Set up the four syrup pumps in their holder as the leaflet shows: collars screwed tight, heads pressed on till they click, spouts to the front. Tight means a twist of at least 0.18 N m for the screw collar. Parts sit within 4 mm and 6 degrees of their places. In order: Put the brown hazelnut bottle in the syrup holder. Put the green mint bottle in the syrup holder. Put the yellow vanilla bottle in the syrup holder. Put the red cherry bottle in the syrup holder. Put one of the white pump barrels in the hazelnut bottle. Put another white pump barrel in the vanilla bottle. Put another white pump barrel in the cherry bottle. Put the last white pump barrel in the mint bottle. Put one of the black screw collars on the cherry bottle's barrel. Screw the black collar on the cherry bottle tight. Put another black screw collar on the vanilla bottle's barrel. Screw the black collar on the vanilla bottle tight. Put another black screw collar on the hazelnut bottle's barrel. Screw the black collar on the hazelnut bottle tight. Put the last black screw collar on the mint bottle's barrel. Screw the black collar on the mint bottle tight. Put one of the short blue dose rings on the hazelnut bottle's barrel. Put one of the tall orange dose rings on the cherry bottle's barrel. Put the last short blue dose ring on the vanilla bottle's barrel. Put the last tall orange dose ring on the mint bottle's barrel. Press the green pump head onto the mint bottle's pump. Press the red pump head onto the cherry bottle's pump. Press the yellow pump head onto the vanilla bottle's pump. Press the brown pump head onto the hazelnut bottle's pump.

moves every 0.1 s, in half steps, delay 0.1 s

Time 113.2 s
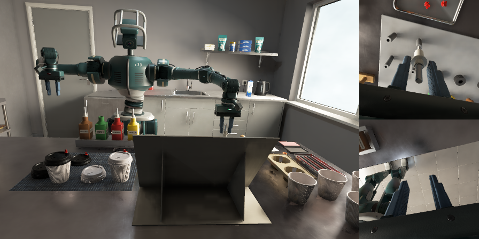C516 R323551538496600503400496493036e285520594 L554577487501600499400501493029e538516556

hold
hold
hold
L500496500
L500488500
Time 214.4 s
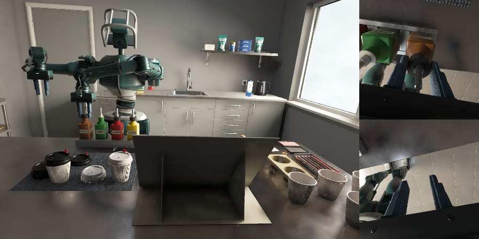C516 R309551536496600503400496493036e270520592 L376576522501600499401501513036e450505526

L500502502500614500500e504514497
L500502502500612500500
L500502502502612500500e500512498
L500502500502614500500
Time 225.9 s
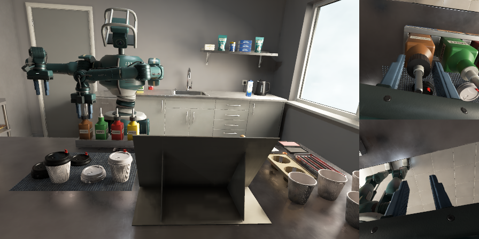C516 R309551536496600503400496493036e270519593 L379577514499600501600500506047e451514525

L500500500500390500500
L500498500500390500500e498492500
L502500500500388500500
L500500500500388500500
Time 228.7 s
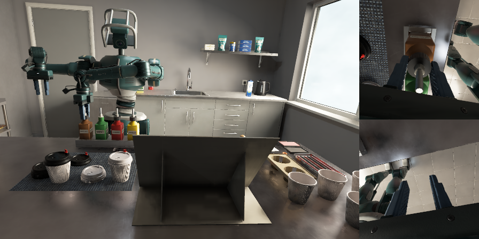C516 R309550536496600503400496493036e270520592 L382577519499600499509501600036e451512525

L500500502502616500500
L500500502502614500500
L500500502500614500500e502502500
L502500502500616498500
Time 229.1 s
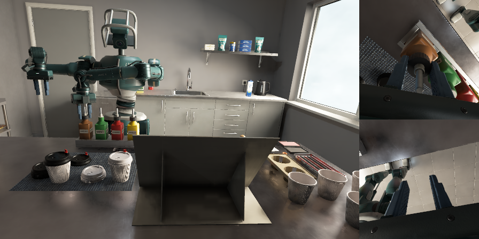C516 R309551536496600503400496493036e270520592 L380577515498600500585501552036e452514525

L500500502500608498500
L500500500500568498500
hold
hold
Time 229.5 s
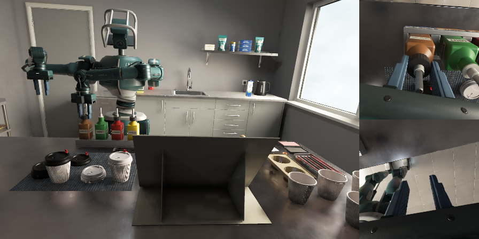C516 R309551536496600503400496493036e270520592 L378577514499600500599501487037e452514525

L500500502502502500511
hold
hold
hold
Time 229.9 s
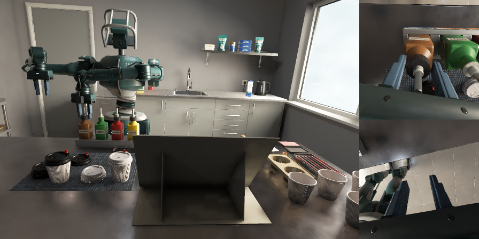C516 R309551536496600503400496493036e270520592 L378577514499600501599501485047e452515525

hold
L500492500
L500480500
L500460500
L500438500500500500511e505462503
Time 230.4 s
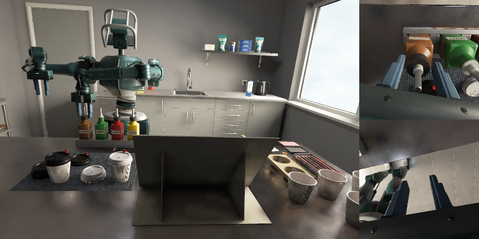C516 R309551536496600503400496493036e270520592 L378576514499600501599501485047e452514525

L502420500500498500500
L504412499500494500500
L512424498500484500500
L522442497500470500500
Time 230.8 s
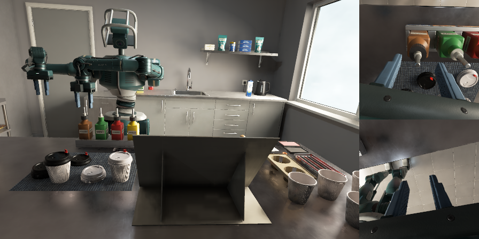C516 R309551536496600503400496493036e270520592 L378560514499600501599501487058e452506526

L529466494500454502500
L537484493500442502500e543480502
L541496492500436502500
L543500492500434502500
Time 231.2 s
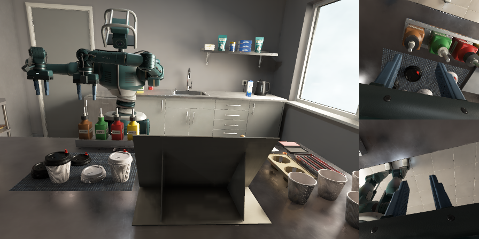C516 R309551536496600503400496493036e270520592 L385552513498600500599502517058e459501526

L543500492500432502500
L544500494500432502500
L542500494502434502500e541490506
L542502494502434502500e542488508
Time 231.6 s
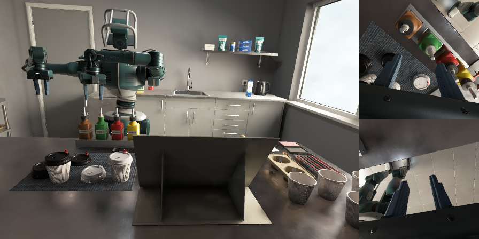C516 R309551536496600503400496493036e270520592 L394552513496600499583503556058e468499527

L544502494502434502500e544488510
L544502494502432502500
L543500492502432502500
L541500492502434502500
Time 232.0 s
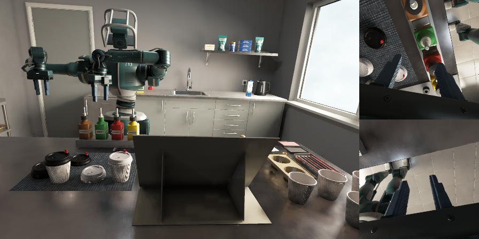C516 R309551536496600503400496493036e270520592 L404552514495600498548504588058e477497528

L542500494502434502500
L544500494502434502500e537488515
L544498494502434502500e537484517
L543498492504432501500e535488517
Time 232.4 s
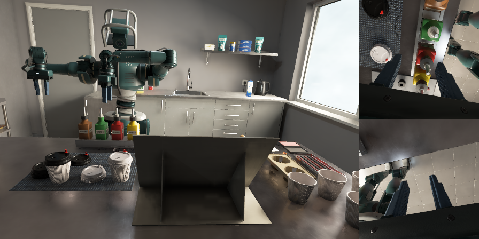C516 R309551536496600503400496493036e270520592 L413552514495600497501503600058e485496531

L544500494504432501500
L545500491502434500500
L544500494502434500500
L544500494502434500500
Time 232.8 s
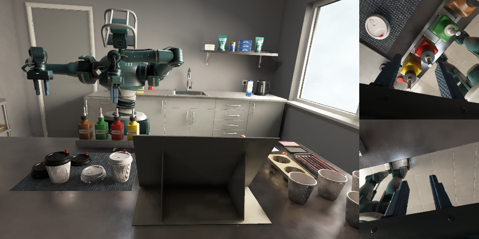C516 R309551536496600503400496493036e270520592 L422552514495600497449500586058e493494535

L544500494504432501500e533490521
L543498492504434501500
L544500494502434502500
L544500494502434500500
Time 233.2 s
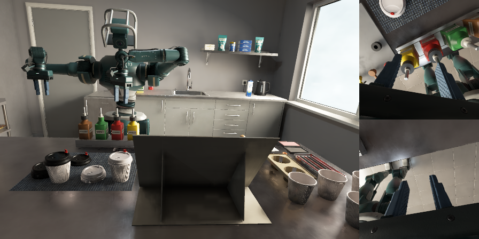C516 R309551536496600503400496493036e270520592 L429552514496600497415498553058e500492539

L543502492502432500500
L543500492504432499500e525492521
L543500492502434500500e524490523
L544500494502434500500e524492523
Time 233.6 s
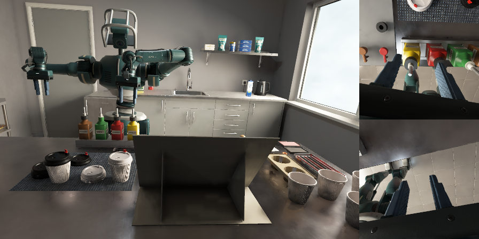C516 R309551536496600503400496493036e270520592 L436552513497600497400497507058e506492543

L546502495502434500500e526498523
L546500493502434500500e526498523
L544500494502434500500e521498521
L544498494504432499500e519496521
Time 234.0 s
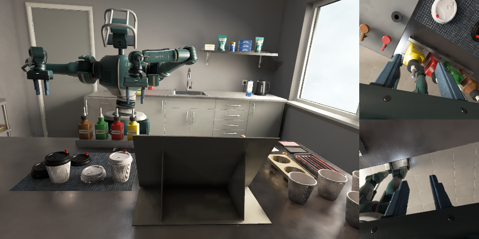C516 R309551536496600503400496493036e270520592 L444552510498600497408497460058e511491548

L544498494502434500500e519496521
L543500492502434500500e519498521
L543500492502434500500
L544500494502432500500
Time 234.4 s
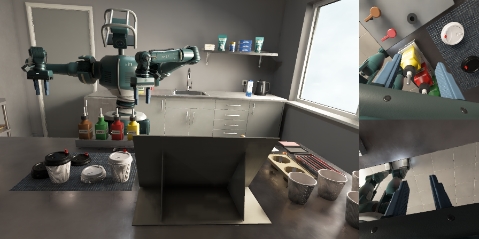C516 R309551536496600503400496493036e270520592 L450552508499600499433498426058e515490553

L544502494502434498500
L544504494502436498500
L539516492502442498500e512500514
L532534495502452498500
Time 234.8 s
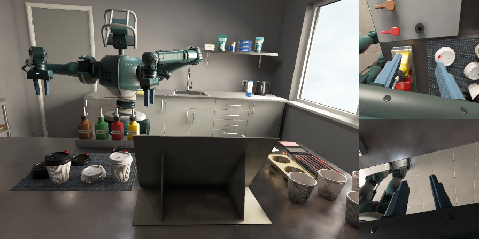C516 R309551536496600503400496493036e270520592 L459552504500600500475500403058e519491556

L522560497500468500500
L510586499500484500500
L504606499500494500500
L500614500e495536477
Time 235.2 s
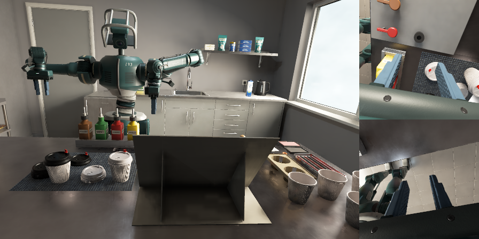C516 R309551536496600503400496493036e270520592 L465561502500600501505501400058e521495557

L498612500
L498604500
L500588500
L502566500e501540490
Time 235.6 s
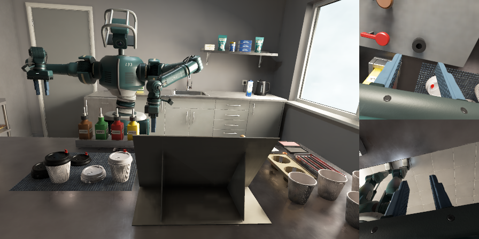C516 R309551536496600503400496493036e270520592 L465584502501600501506501400058e519503551

L502538500e501532494
L500516500e502518498
hold
hold
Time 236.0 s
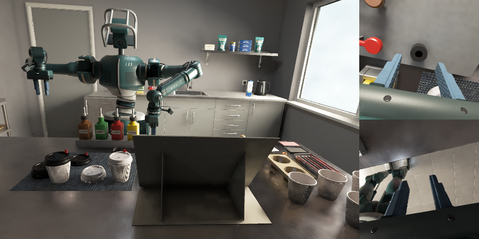C516 R309550536496600503400496493036e270520592 L466596502501600501506501400058e519509550

L500500500
L500510500
L498522500
L498538500
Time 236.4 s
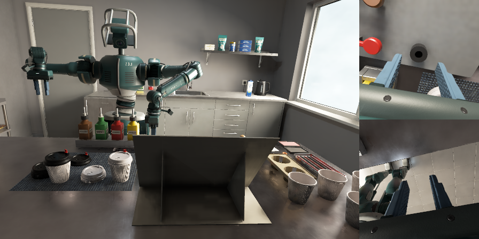C516 R309551536496600503400496493036e270520592 L466598502501600501506501400058e519510550

L498548500
L498552498
L500546500
L500532500
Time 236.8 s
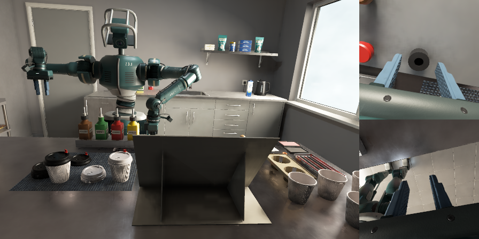C516 R309551536496600503400496493036e270520592 L465608502501600501506501400058e518514547

L500520502
hold
hold
hold
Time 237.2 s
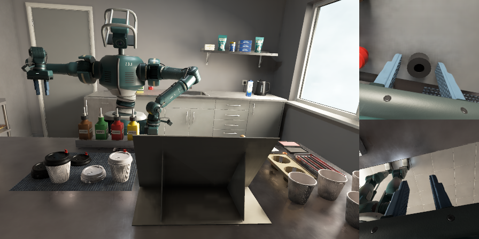C516 R309551536496600503400496493036e270520592 L465611502501600501506501400058e517517546

L500500500500500500460
L500500500500500500460
L500500500500500500460
L500500500500500500460
L500500500500500500460
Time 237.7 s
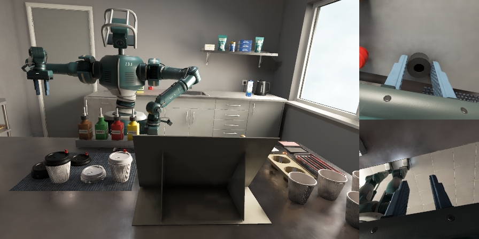C516 R309551536496600503400496493036e270520592 L465611502501600501506501400037e517517546

hold
L500496500
L500488500
L500476500
L500460500
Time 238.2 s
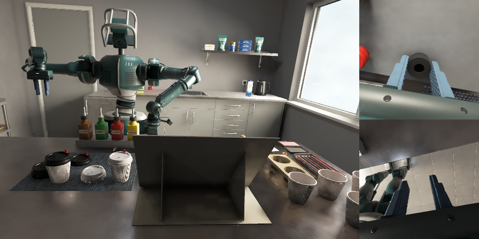C516 R309551536496600503400496493036e270520592 L465610502501600501506501400036e517516547

L498454500
L500458500
L500470500
hold
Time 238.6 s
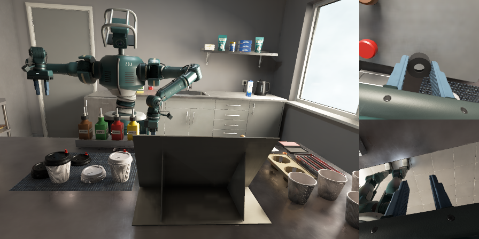C516 R309551536496600503400496493036e270520592 L465603502500600501506501400036e519513549

hold
hold
L492486501500504498500
L480470505500508498500
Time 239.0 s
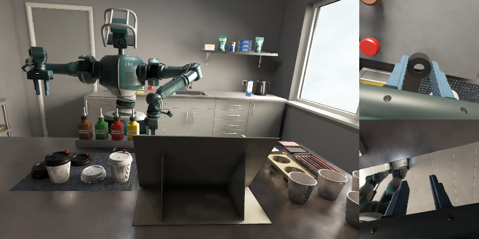C516 R309551536496600503400496493036e270520592 L465600502501600501506501400036e519512549

L467448507500512500500
L457434510500516500500
L449420510500520500500
L445414512500522500500e480458491
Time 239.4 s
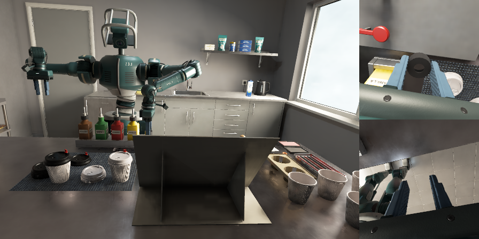C516 R309551536496600503400496493036e270520592 L457588504501600500496500400036e518508548

L441410513500524500500e476454489
L441410515500524500500e472454490
L441410515502524500500e472456490
L443410512502522502500e468458489
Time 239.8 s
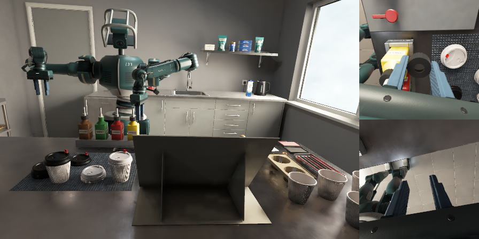C516 R309551536496600503400496493036e270520592 L445570507501600500479500402036e513499546

L441412511500522502500e464456489
L439416511500522500500
L435432514500524500500
L430452516500524500500
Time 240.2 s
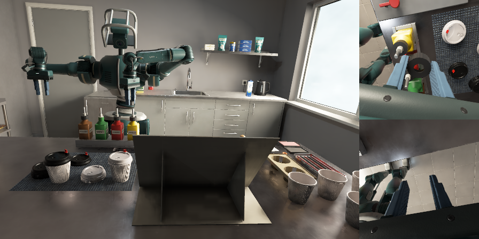C516 R309551536496600503400496493036e270520592 L433552511501600500464500407036e506490544

L420482518500522500500
L412506519500522500500
L406524520500522500500
L404532520500522500500e418504465
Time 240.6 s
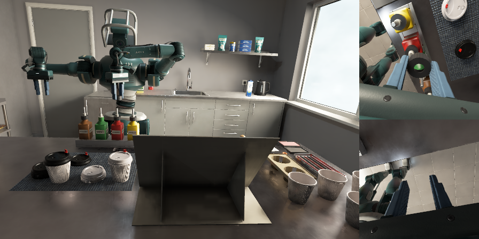C516 R309551536496600503400496493036e270520592 L416549515502600500449501414036e493487538

L408534520500522502500e419506471
L417532516500520502500
L435526512500516502500
L455518509500510500500
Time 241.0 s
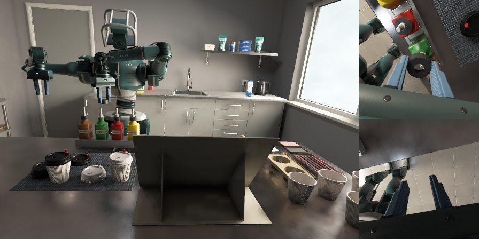C516 R309551536496600503400496493036e270520592 L398556519501600500437501423036e477488532

L477508505
hold
L500500500
hold
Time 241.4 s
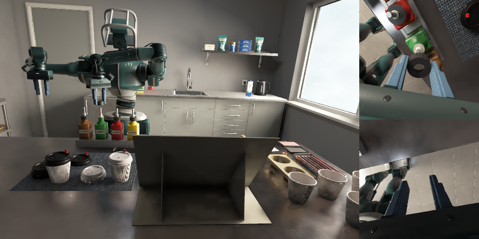C516 R309551536496600503400496493036e270520592 L393557520502600500434501425036e471490530

hold
hold
L500510500
L500520500
L500536500
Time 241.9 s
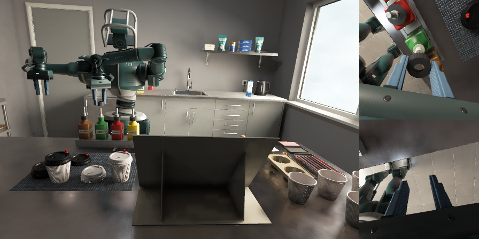C516 R309551536496600503400496493036e270520592 L394559520502600500434501425036e471490530

L500546500498500502500
L500548502
L500542502
L500534500
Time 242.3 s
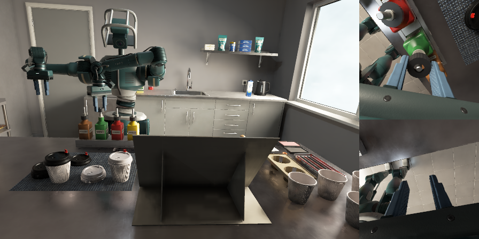C516 R309551536496600503400496493036e270520592 L394568521501600499434500425036e470494528

L500528500
L500524500e493508497
L500520500e494502499
L500516500
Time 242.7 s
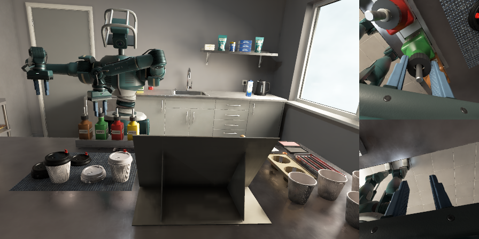C516 R309551536496600503400496493036e270520592 L394573521501600499434500425036e470497527

L500510500
L500506500
hold
hold
L500502500500546500500
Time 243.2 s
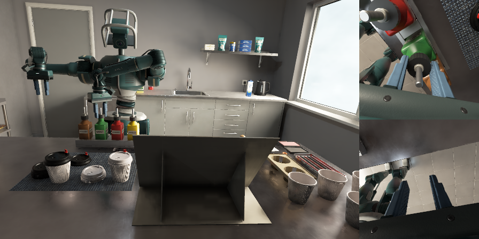C516 R309551536496600503400496493036e270520592 L394575521501600499434500425036e469498527

L500502500500590500500
L500504500500612500500e503518495
L500502500500612500500
L500502500500614500500
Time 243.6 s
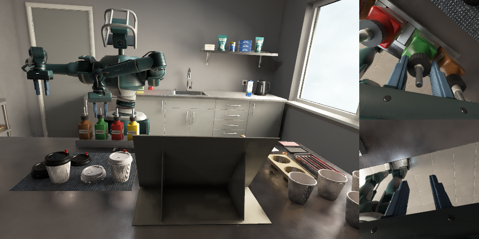C516 R309551536496600503400496493036e270520592 L395575522501600499406500465036e470500527

L500502500500614500500
L500502500500614500500e504514497
L500502500500614500500
L500502502502614500500
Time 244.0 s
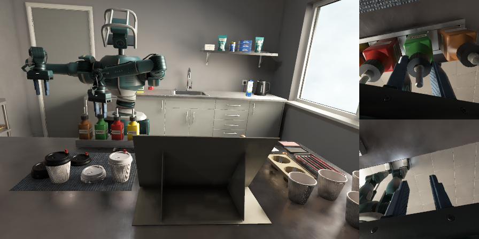C516 R309551536496600503400496493036e270520592 L398575523500600499410501543036e471503526

L500502500502612500500e502514498
L500502500500612502500
L500502500500612502500
L500502500500612500500e504508499
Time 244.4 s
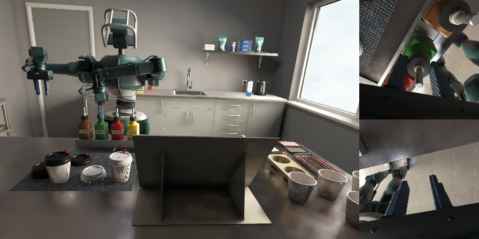C516 R309551536496600503400496493036e270520592 L401575522499600499469501595036e471506525

L500502500500612500500
L500502500500612500500
L500502500500612500500e498510498
L500502500500614500500
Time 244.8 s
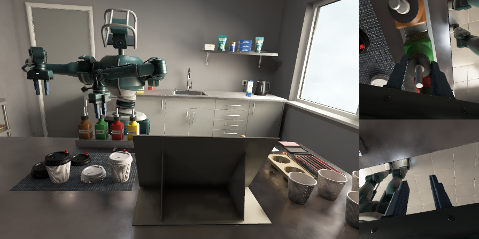C516 R309551536496600503400496493036e270520592 L402575519499600500538501593036e472509525

L500502500500612500500
L500502500500612500500e496508499
L500502500500612500500
L500502500500612500500
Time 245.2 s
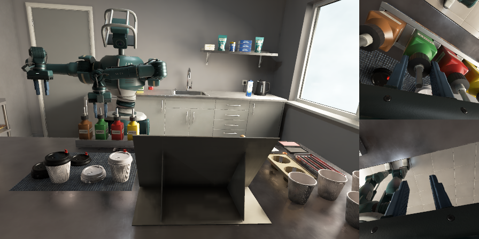C516 R309551536496600503400496493036e270520592 L400575515499600501596501527036e472510525

L500502500500612500500e500504500
L500502500500612500500
L500502500500612500500
L500502500500612500500
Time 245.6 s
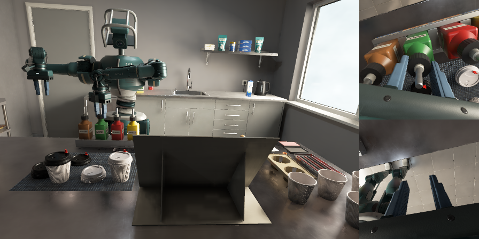C516 R309551536496600503400496493036e270520592 L397576515500600501586501450036e472511525

L500502500500606500500e500500500
L500502500500568500500
L500502500500528500500
hold
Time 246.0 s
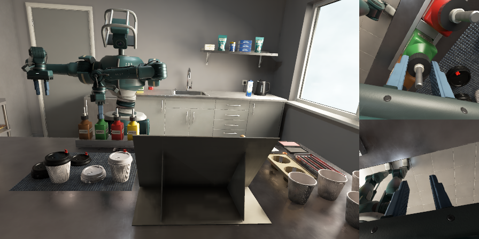C516 R309551536496600503400496493036e270520592 L394576516501600501535501406036e472512525

hold
L500502500500498500514
L500502500500498500511
hold
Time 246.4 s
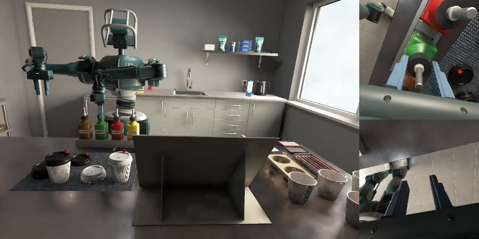C516 R309551536496600503400496493036e270520592 L394576516501600501533501405041e472512525

hold
L500498500500492500500
L500498500500456500500
L500500498500414500500
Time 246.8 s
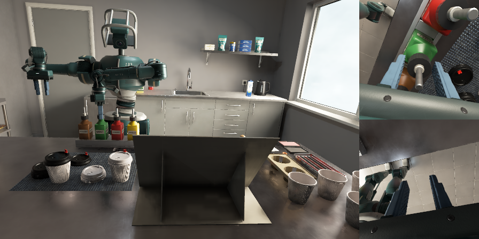C516 R309551536496600503400496493036e270520592 L394576516501600501535501406047e472512525

L500500500500392500500
L500500500500386500500e498492500
L500500500500386498500
L500500500500388498500
